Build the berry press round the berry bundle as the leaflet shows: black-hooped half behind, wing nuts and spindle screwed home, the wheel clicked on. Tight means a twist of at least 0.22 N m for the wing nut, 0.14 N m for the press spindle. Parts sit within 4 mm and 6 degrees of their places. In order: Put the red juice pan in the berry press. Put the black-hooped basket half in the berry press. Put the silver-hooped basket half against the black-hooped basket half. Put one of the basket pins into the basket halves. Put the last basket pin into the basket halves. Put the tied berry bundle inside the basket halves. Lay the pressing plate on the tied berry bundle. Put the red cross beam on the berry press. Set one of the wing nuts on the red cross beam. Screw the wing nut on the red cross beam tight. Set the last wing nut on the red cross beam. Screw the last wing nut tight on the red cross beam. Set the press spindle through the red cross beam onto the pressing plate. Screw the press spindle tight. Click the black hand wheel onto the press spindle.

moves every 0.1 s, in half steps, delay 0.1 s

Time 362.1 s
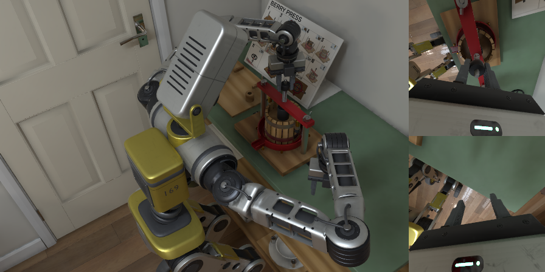C546 R564764439500600500597500475058e556706367 L545739532500600500599500488031e482696564

L500500500498608502500
L500500500498608502500
L500500502498610500500e506506499
L500500502500610500500
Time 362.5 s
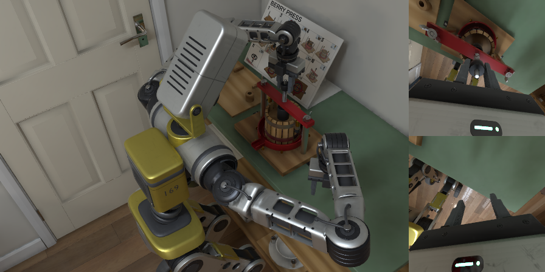C546 R564764439500600500597500475058e556706367 L545739532500600500560500420031e482698565

L500500502500608500500
L500500502500608500500
L500500502500602500500
L500500502500564502500
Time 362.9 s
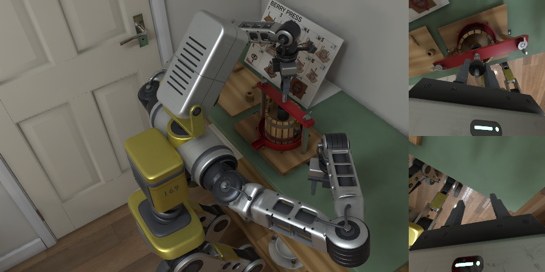C546 R564764439500600500597500475058e556706367 L545739532500600500485500401031e483701565

L500500502500524502514
L500500502500504500513
hold
hold
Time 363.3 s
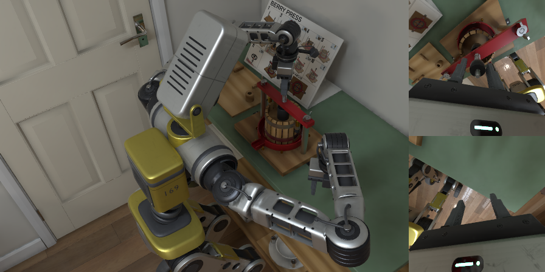C546 R564764439500600500597500475058e556706368 L545739532500600500475500403044e483701565

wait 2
L500500500500454502500
L500500500500410500500
L500498500500392500500e496484499
L500498500500392500500
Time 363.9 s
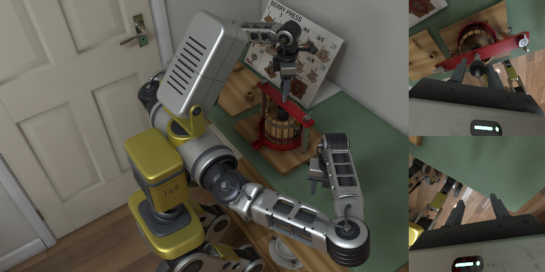C546 R564764439500600500597500475058e556706367 L545739532500600500517500401044e483700565

L500500500500392500500
L500502498500390500500
L500500500500390500500
L500500500500392500500e495484497
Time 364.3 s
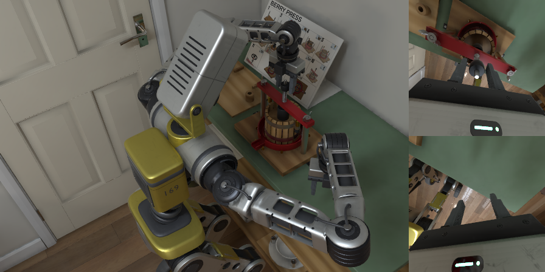C546 R564764439500600500597500475058e556706367 L545739532500600500583500445044e482698564

L500500500500392500500
L500498500500390500500
L500500500500390500500
L500500500500392500500
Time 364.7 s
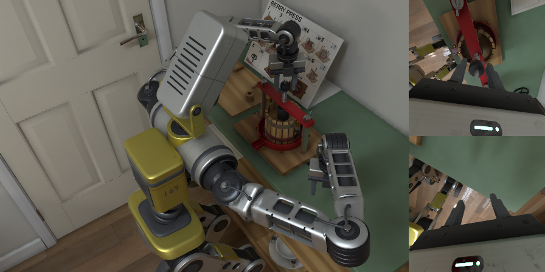C546 R564764439500600500597500475058e556706367 L545739532500600500597500523044e481694564

L500500500500392500500e497480495
L500500500500390500500
L500500500500390500500
L500500500500392500500
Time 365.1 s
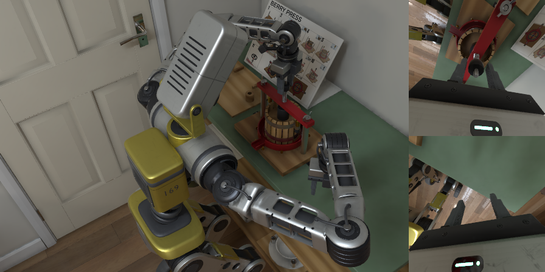C546 R564764439500600500597500475058e556706367 L545739532500600500551501586044e480691563

L500500500500392500500
L500500500500392500500
L500500500500390502500e496478491
L500498500500390502500
